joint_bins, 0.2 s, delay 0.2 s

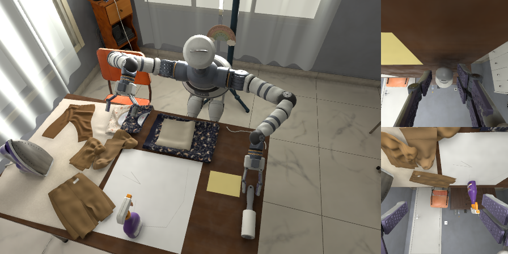R joints 169 60 83 111 -100 -77 52, 538 -270 223, 82 0 -58, 0 100 0, 120. L joints 146 62 67 95 -127 -43 58, 662 369 33, 84 7 -53, -8 100 1, 46. Torso joints 242. Camera 1167 271 1064, -59 -19 -78, -27 96 -3

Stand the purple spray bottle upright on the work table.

128 128 128 128 128 128 128 255 131 127 128 128 131 126 126 0 128
